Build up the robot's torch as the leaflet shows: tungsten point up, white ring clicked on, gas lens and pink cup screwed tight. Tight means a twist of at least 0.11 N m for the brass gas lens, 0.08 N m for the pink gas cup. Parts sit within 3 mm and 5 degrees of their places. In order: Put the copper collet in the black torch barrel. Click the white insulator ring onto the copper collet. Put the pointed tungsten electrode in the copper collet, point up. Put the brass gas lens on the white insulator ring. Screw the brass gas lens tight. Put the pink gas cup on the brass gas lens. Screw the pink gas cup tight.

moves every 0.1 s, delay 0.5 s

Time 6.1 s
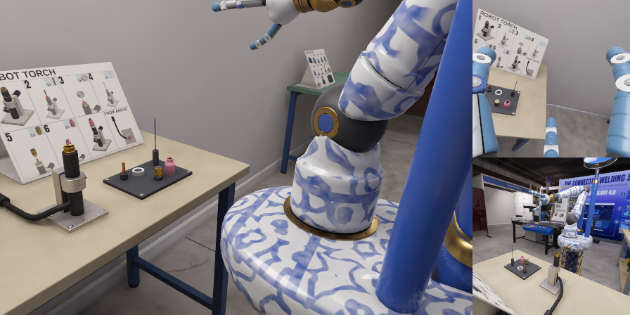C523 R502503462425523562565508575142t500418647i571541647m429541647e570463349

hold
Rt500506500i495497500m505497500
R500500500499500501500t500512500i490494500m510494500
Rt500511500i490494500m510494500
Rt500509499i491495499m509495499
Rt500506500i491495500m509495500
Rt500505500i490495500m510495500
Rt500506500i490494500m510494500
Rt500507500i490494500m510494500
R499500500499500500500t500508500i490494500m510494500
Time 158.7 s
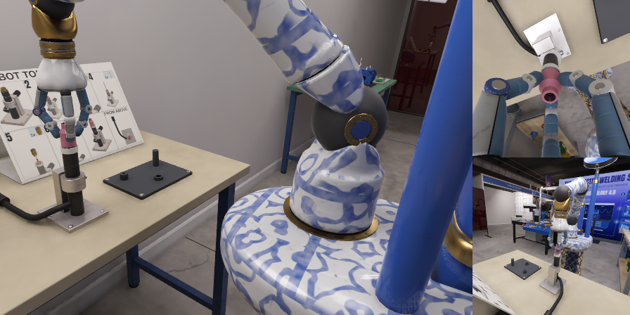C523 R417566417502600500600498502024t500479646i516510646m483510647e484478379

R500500499500482500500t500498500i501501500m499501500
R500500500500468500500t500498500i502501500m498502500
R500500500500456500500t500496500i505503500m495503500
R500499500500450500500t500497500i506502500
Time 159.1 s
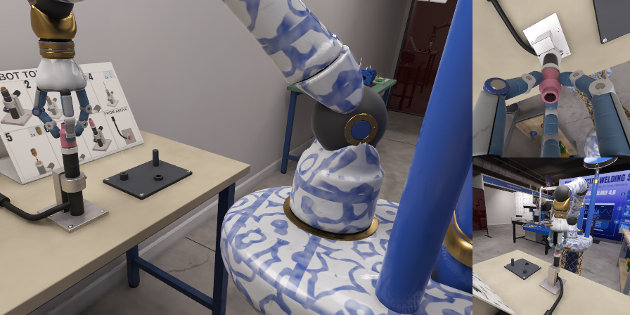C523 R417566417502600500600498505026t500478647i517510647m482511647e484478379

R500499500500449500500i504502500m497501500
R500499501500449500500
R500500500500450500500
R500500500500450500500
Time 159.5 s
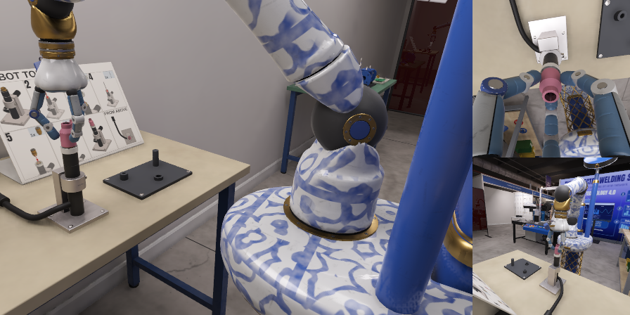C523 R417566417502600500587499550032t500475647i519512647m479512647e486477382

R500500500499449500500
R500500500499449500500
R500499500500449500500
R500499500500449500500
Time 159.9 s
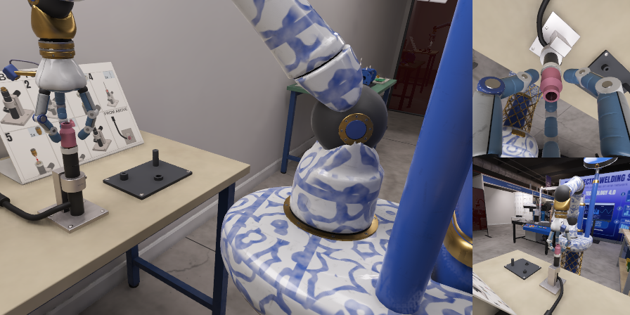C523 R417566417501600500526499596038t500473647i523514647m477513647e487476386

R500500500500449500500
R500500501500450500500
R500500500500449500500
R500500500500449500500
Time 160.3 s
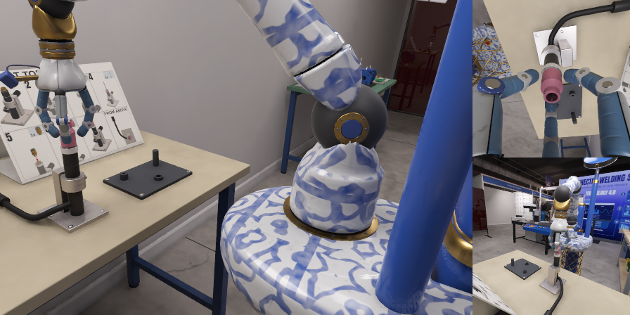C523 R417566417501600500450501586038t500473647i523514647m477513647e489475391

R500500500500449500500
R500499500500449500500
R500499500500450500500
R500500500500450500500
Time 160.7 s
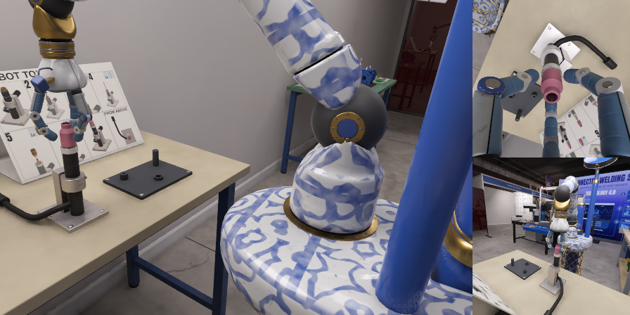C523 R417566417501600500403501525038t500473647i523514647m477513647e490475395

R501500500501449500500
R501500500501449500500
R500500500500449500500
R500500500500449500500
